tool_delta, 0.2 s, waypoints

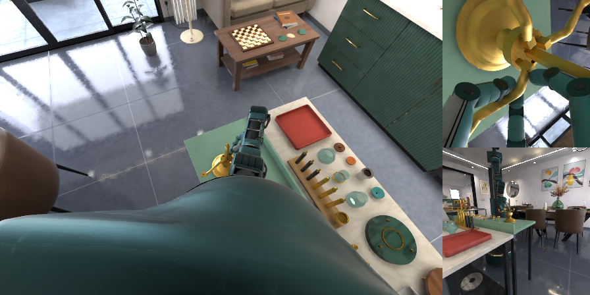R 63 807 406, -56 83 -2, -77 -51 38, 13, tips 0 -9 152, 23 13 153, -8 4 153. Base. Camera 1701, 0 89 46, 100 0 0

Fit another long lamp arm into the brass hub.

R499498502500500500487t500501500i499499499m500500499 B500500500
